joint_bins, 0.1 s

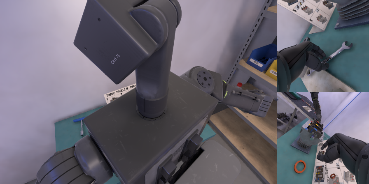R joints -56 45 31 112 110 -61 -93, 229 -353 241, 11 23 -97, 42 87 25, 11, tips 12 23 105, 13 56 105, 6 37 62, -8 34 55, -18 33 50. L joints 13 30 -56 73 50 -24 -27, 392 118 21, 0 0 -100, -62 79 0, 24, tips 13 -22 104, 17 -58 105, 3 -58 105, -11 -58 102, -24 -60 92. Torso joints 936. Base. Camera -97 145 976, 56 -42 -72, -64 -77 -4

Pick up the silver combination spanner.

128 128 128 128 128 128 128 33 128 128 128 128 128 128 128 128 128 128 128 128 128 128 128 129 127 127 126 130 129 127 76 128 128 128 128 128 128 128 128 128 128 128 128 128 128 128 128 128 128 128
